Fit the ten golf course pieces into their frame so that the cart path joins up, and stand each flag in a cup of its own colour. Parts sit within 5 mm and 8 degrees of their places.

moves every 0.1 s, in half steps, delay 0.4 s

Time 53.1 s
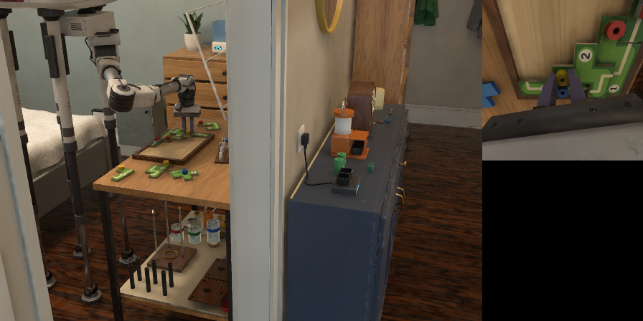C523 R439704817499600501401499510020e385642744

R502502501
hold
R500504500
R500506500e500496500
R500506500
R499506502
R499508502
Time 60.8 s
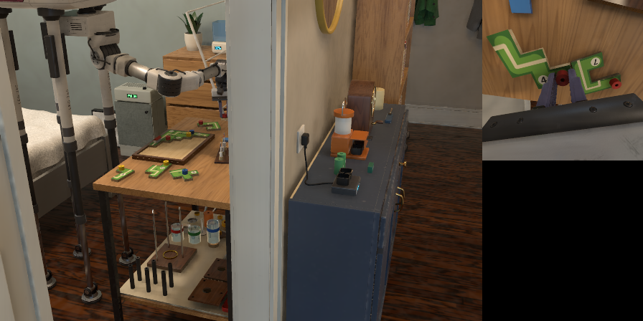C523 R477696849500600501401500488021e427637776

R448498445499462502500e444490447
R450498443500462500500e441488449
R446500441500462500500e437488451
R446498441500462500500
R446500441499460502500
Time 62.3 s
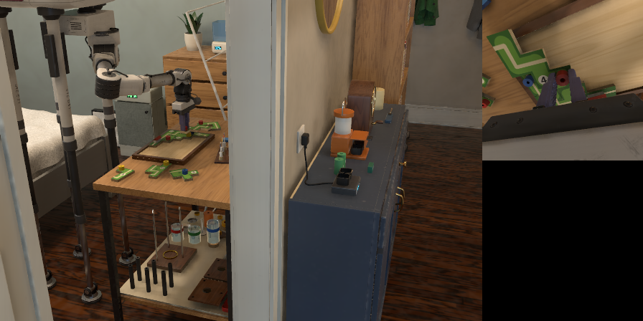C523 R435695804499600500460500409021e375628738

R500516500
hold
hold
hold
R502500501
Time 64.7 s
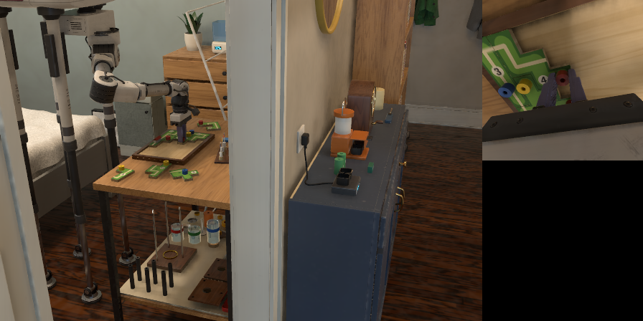C523 R433707802499600500466499406021e371632738

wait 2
R500490500
R500478500
R500462500
R498454499500504500500
R498452482500514500500
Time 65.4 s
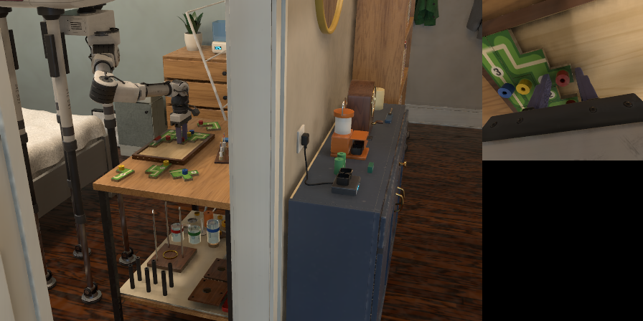C523 R433707802499600500466500406042e371632738

R495458462500526500500
R491476447500534500500
R490492442500538500500
R491502440500538500500
R491504440500538500500
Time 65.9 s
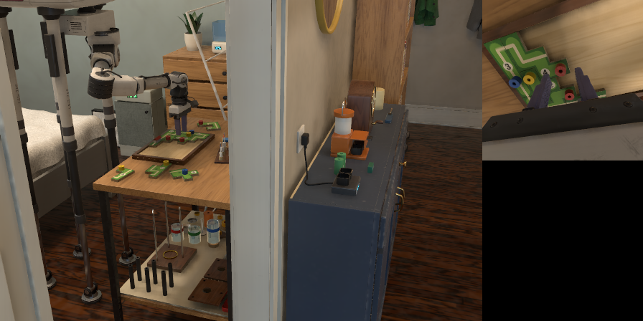C523 R433696800499600500459500409042e369627737

R490504442500538500500
R491502440500538500500
R492502441499538502500
R491502443499538502500
R491504443500538500500
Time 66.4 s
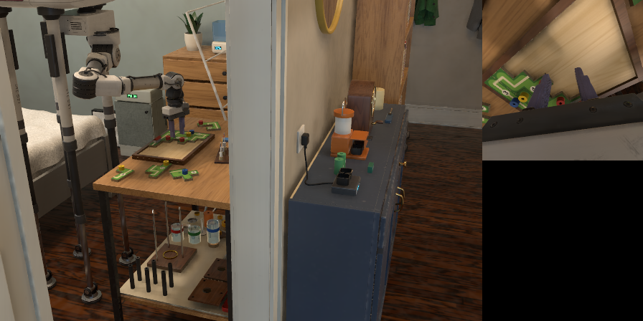C523 R431695784499600500431500427042e355626736

R490504442500540500500
R488502443500540500500
R488502443500538500500
R490502442500538500500
R491502440500538500500e474496502
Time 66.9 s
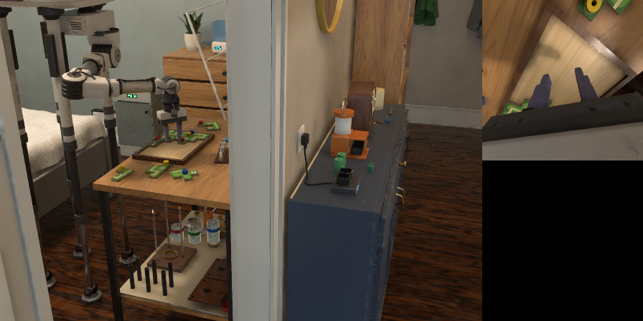C523 R428695769499600501411500455042e345627736

R490502442500538500500
R490504444497538500500
R492512448497536500500
R493528454500532500500
R497542469500520500500
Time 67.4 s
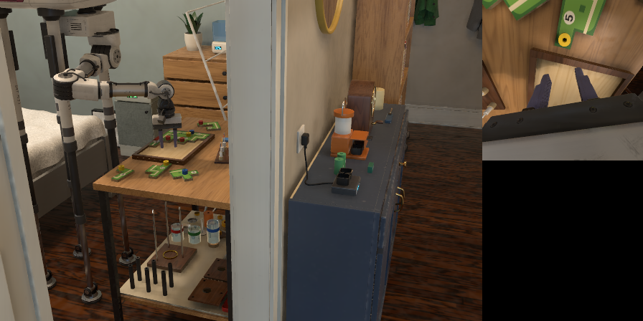C523 R425696753499600501401500489042e337628737

R499550484500508500500
R500546497
R498536499
R500524500
R500516500
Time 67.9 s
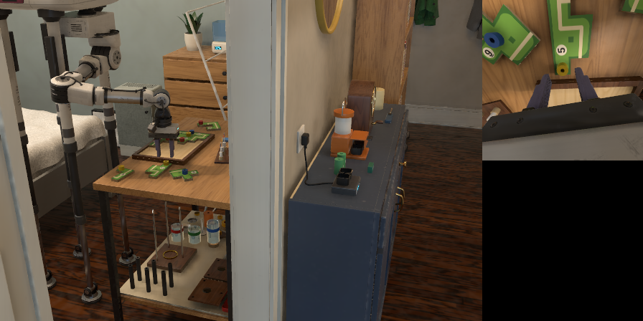C523 R424703742499600501401499515042e333631738

hold
hold
hold
R500500500500500500460
R500500500500500500460
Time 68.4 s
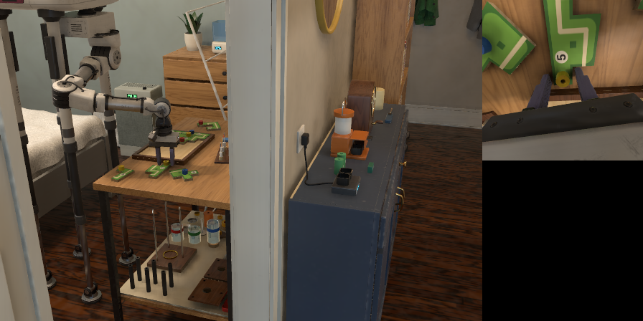C523 R424710742500600501401499515042e334636739

R500500500500500500460
hold
hold
R500500500500500500471
hold
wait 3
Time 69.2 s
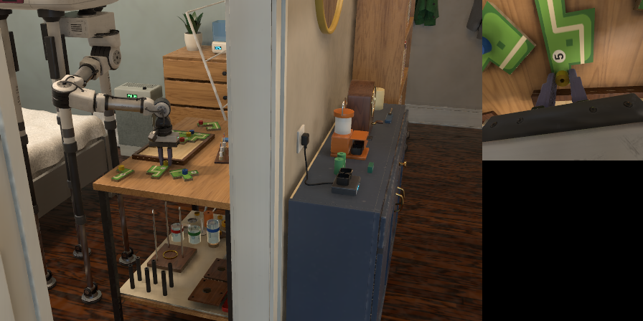C523 R424710742500600501401500515021e334636739

R500490500
R500478500e500482497
R500462500
R500452503
R509446516500502500500
R518450534
R527468555500502500500
R531488568500502500500e545496492
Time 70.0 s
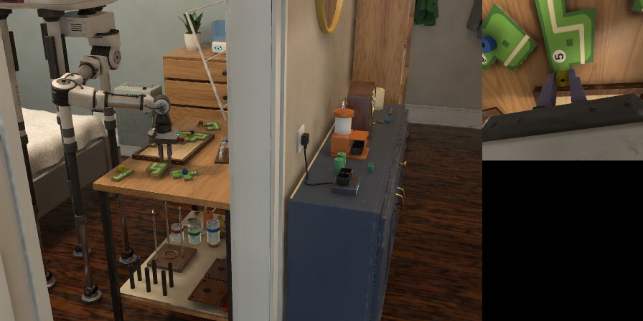C523 R424706742500600501401500515021e334633739

R532498573500504500500
R532500573500504500500
R533498574500504500500
R535498576
R534498577502502501500
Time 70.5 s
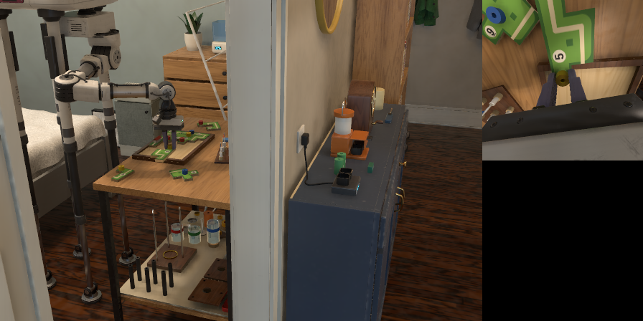C523 R429696752500600501401500516021e339630737

R532498576502504501500e567504502
R533498574500504500500
R535498573500504500500
R536500574
R536500574501502498500
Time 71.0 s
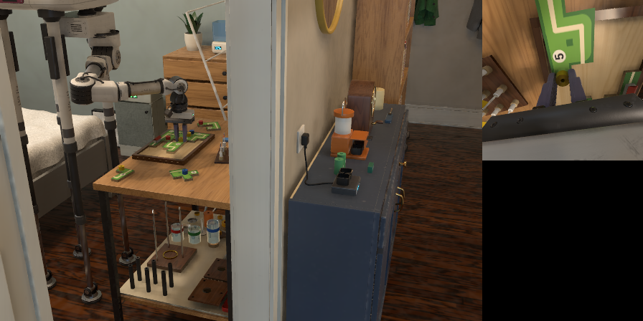C523 R437696772500600501402499519021e354632736

R535500573501504498500
R531500568e570504519
R524512553500502500500
R518524537
R511532520500502500500
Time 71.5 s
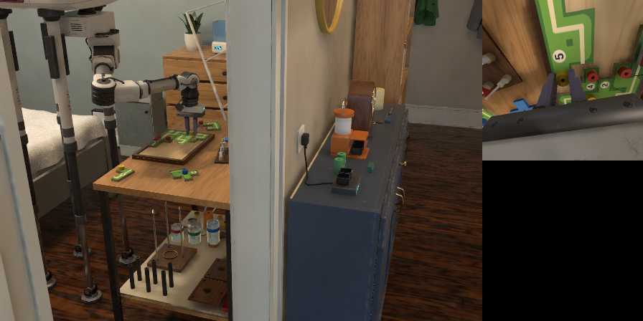C523 R447695791499600501403499523021e373635738

R504532508
R500524500
R501514498
R500508497
hold
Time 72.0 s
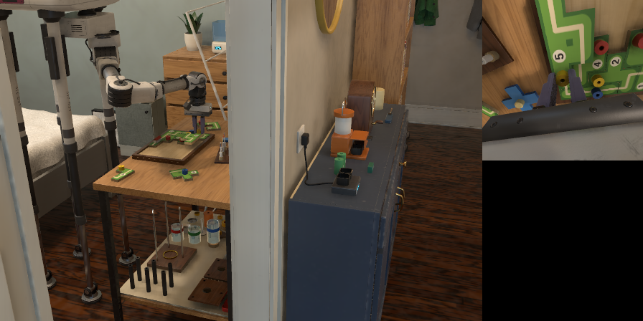C523 R453699803500600501403499525021e385638742

R500500500
hold
hold
hold
R498502499
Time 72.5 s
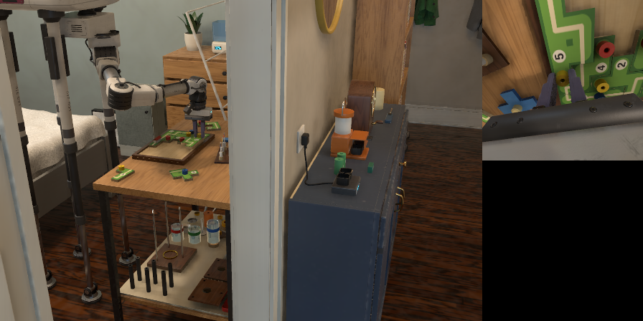C523 R453703803500600501403499525021e385640743

R498504499
R500506500
R500506500
R500506500
R500506500
R499506502
R499508502
R499508502
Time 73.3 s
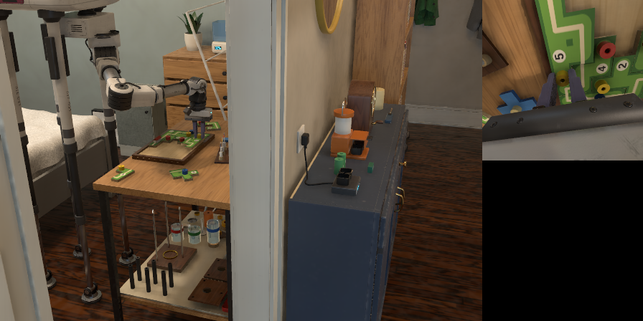C523 R453704803500600501403499525021e385640743

R502506501
R502504501
hold
R500502500
hold
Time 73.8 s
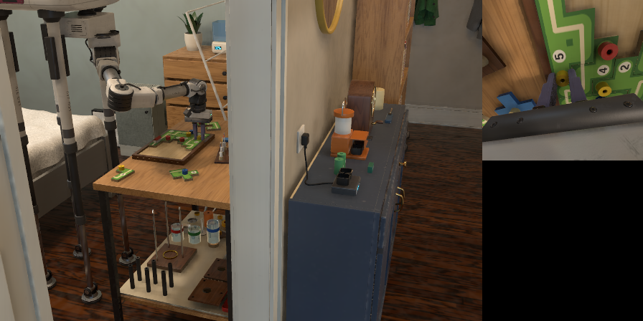C523 R452706803500600501403499525021e385641743

hold
R500502500500500500521
hold
hold
hold
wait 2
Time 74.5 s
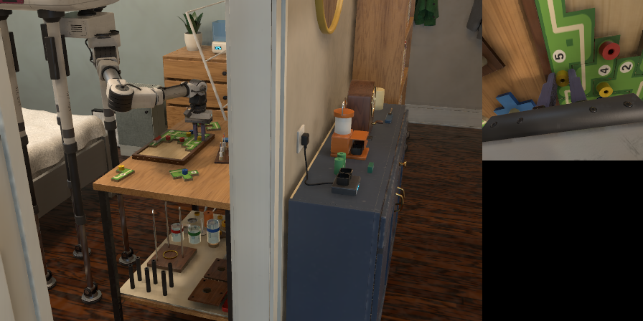C523 R453707804500600501403500525021e385642743

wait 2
R499492502
R499480502
R500464500
R500454503
R498452523e518474503
R496456548
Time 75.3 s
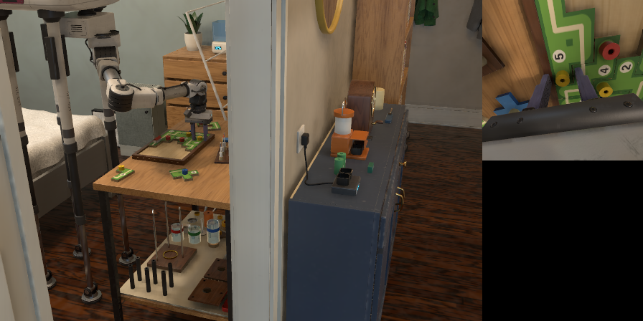C523 R453707804500600501403499525042e385641743

R495474567
R495492577
R496502583
R495504584
R495504584e562506541
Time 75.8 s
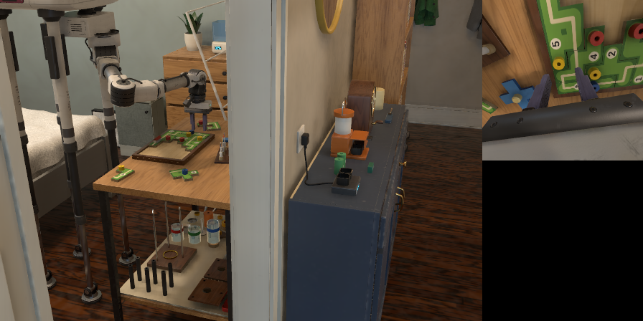C523 R452696808500600501403500525042e388636744

R493504583500498500500
R496504583
R496502583
R494502581
R493502580
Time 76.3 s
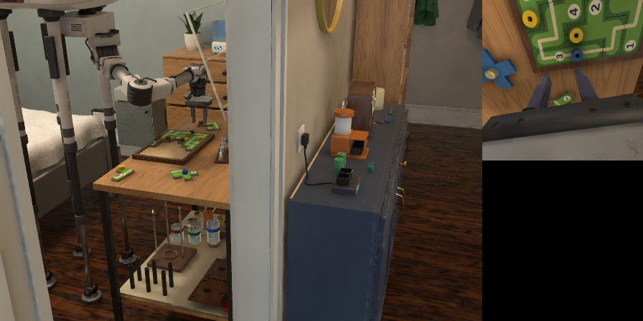C523 R451695830500600501403499525042e403639752

R496502580e551504560
R496504580e550502561
R496514573
R497528561
R499542536
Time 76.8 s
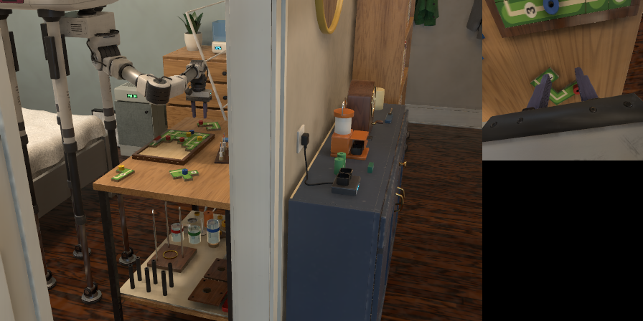C523 R450696851500600501403499524042e418642766

R501548516
R500542503
R499534502
R500524500
R500516500
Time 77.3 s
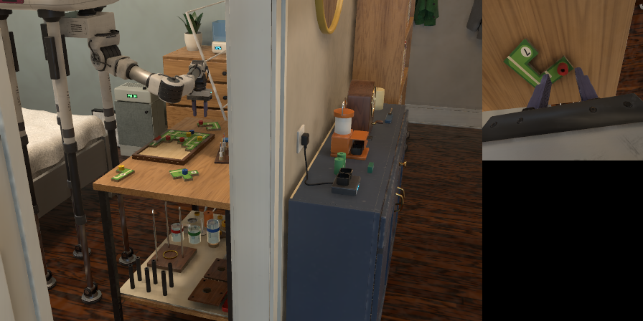C523 R449701867500600501403499524042e428645780

hold
R500502500
hold
hold
R500500500500500500460
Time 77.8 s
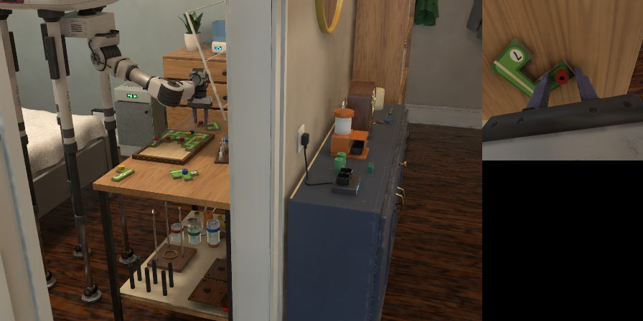C523 R449709868500600501403499524042e427649780

R500500500500500500460
R500500500500500500460
hold
R500500500500500500471
hold
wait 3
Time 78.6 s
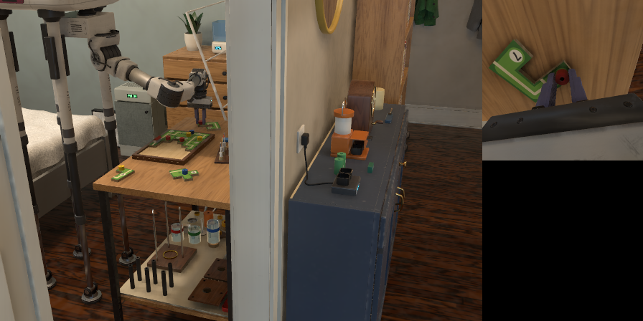C523 R449710868500600501403499524020e427649780

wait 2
R500490500
R500478500
R500462500e507476497
R500450497500502500500
R500446483500510500500
R497450466500520500500
R497470452500530500500
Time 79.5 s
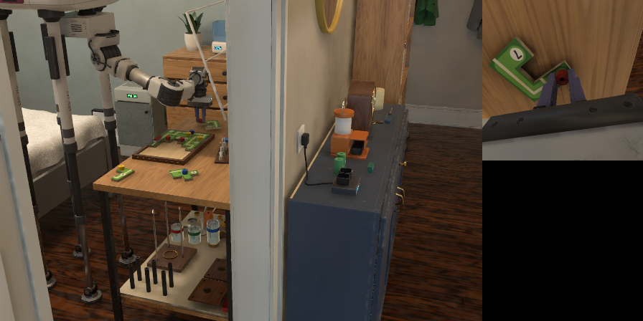C523 R449707868500600501403499524020e427648780

R497488442500536500500
R497498437500538500500
R496500439500536500500e458502451
R495500438499536502500
R495498438499538502500
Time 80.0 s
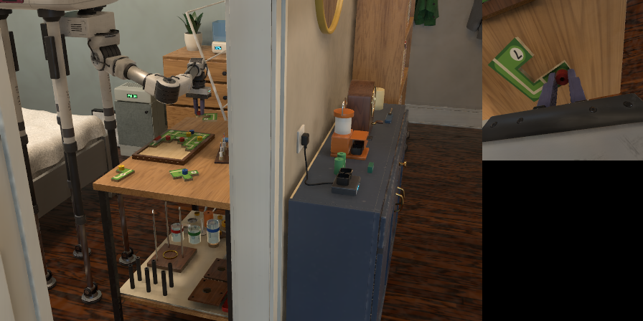C523 R448696860500600501408500540020e425643775

R496498439500538500500
R498500440498538499500
R498500440498538499500
R496500439499538502500
R495498438500536500500e447500463
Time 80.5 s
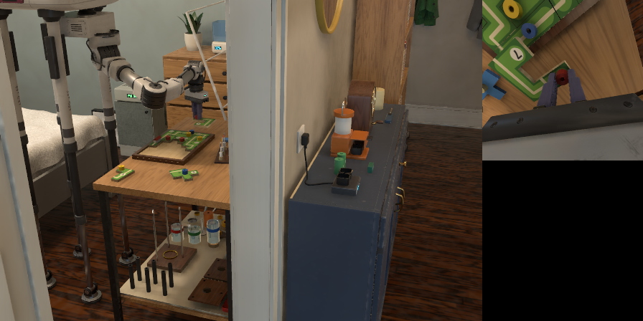C523 R447695844500600502427499568020e413645762

R495500438500536500500e446498465
R493500439500538500500e446500470
R493500439499538502500
R493500439499538502500
R496502439500538500500
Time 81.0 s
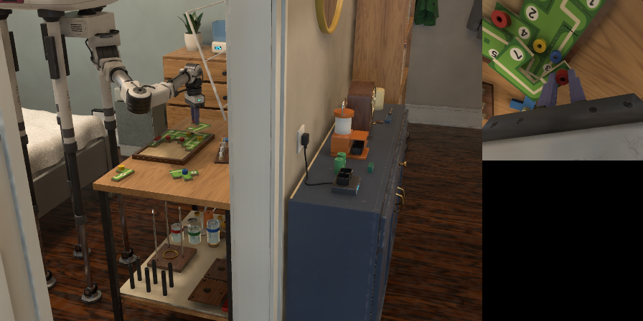C523 R446695828501600501454500589020e400647753

R498500440500538500500
R496500439498536499500
R495500438498536499500
R493500437500538500500e450498485
R495498438499538502500
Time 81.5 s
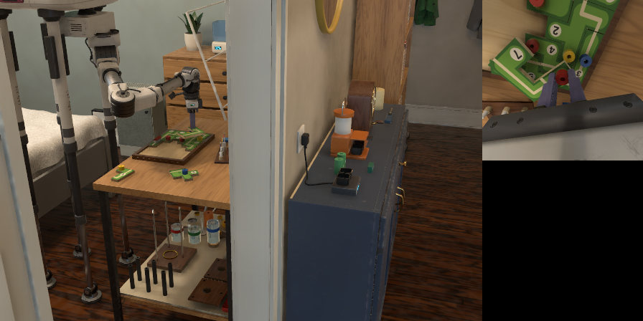C523 R444696812501600501487499599020e386648746

R497496437499538502500
R496496439500536500500
R495498441498536499500e457498492
R495500441498538499500e461472485
R495500441500538500500e464464485
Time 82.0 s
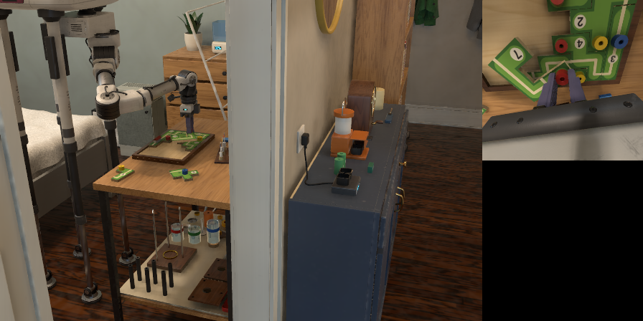C523 R442695796501600500520500598020e373648742

R493498439500536500500e465478490
R494500445500532500500e469496495
R495514455500528500500
R498526467500520500500
R500532483500510500500
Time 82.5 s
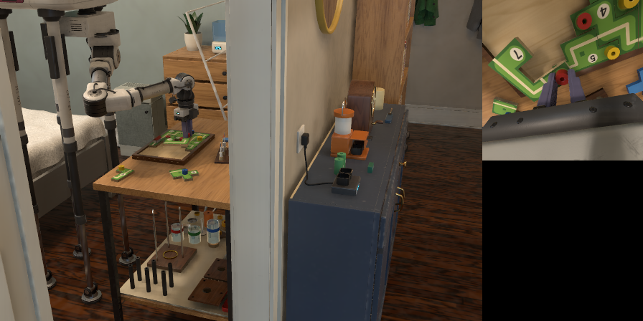C523 R441695780501600500552499585020e362645739

R501530496
R500524500
R500516500
hold
hold
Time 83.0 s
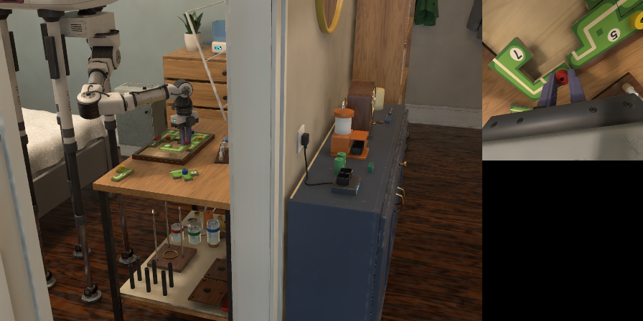C523 R440700771501600500567499575020e356647739

hold
R500500500
R501502498500502500500
R501504498
R501504498
R503504500
R502506501
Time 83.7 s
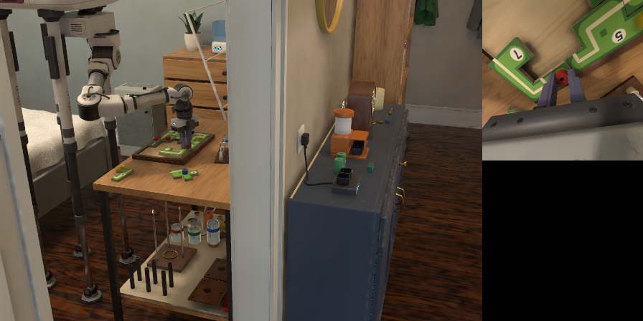C523 R440703771501600500566499575020e356648740

R500508500
R500508500
R501506498
R501506498
R501508498
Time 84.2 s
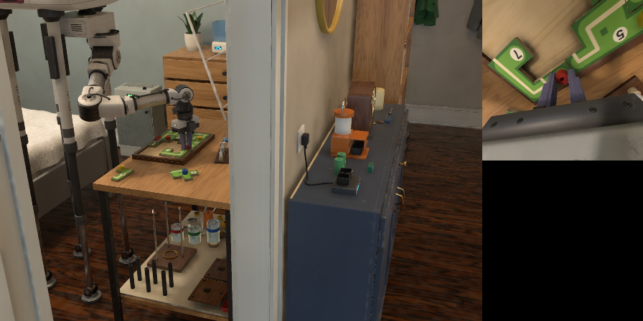C523 R441705771501600500567499574020e356649740

hold
R500504500
hold
hold
R500504500500500500522
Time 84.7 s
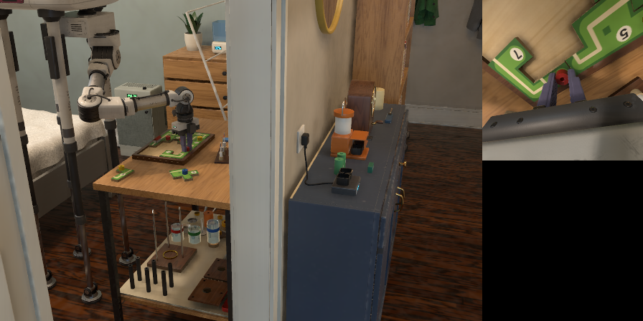C523 R441707771501600500567499574020e356650741

hold
hold
hold
hold
hold
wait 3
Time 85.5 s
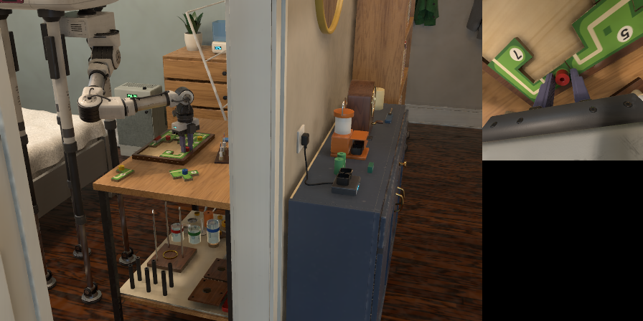C523 R441707771501600500567499574035e356650741

hold
R500490500
R500478500
R500464500e505478493
R504454505
R515450520500498500500
R526456540500494500500
R536474557500490500500
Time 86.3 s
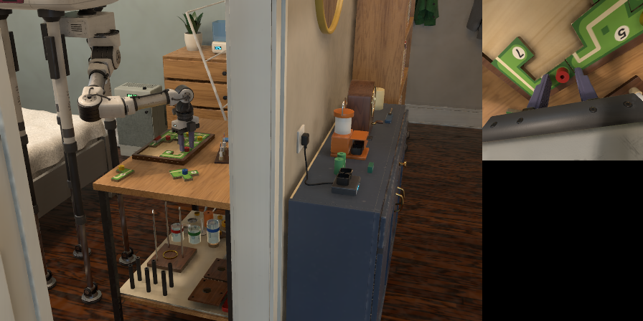C523 R441704771501600500567499574042e356649740

R539490566500488500500e570494508
R541498570500488500500e574498513
R541500570500490500500e573500517
R542502569500490500500e572502523
R545504565500488500500e571502525
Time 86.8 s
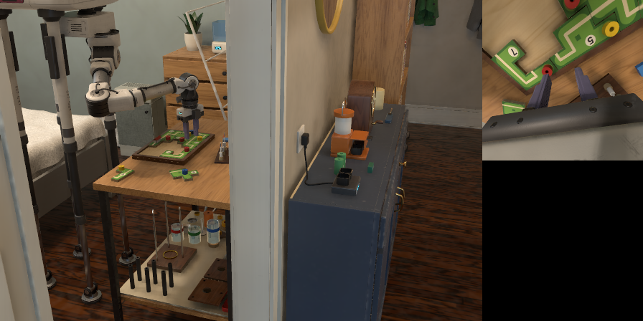C523 R447694780501600500563499577042e365645740

R550502564501488498500e573500529
R555500560501488498500e573496531
R563498553500490500500
R568500545500490500500
R574502537500490500500
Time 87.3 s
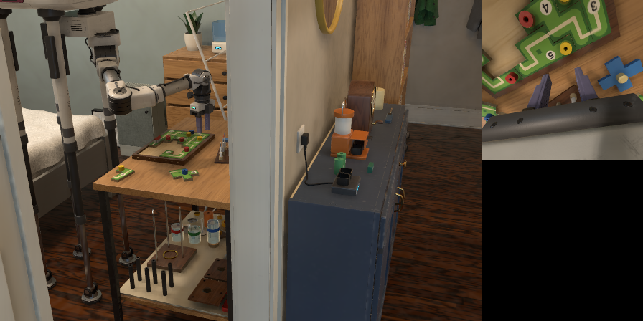C523 R458695797501600500555500583042e384645744

R577502526501490498500
R579502516501490498500
R580504507501492498500e553482537
R580504500498492499500
R581504493498492499500
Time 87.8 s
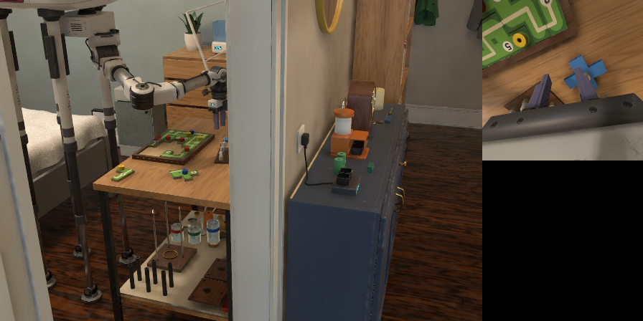C523 R476695809500600500547500588042e403643754

R580502490
R580500487501494498500
R578498486500494497500
R581500486500494497500e546478556
R582502487498494499500e551474567
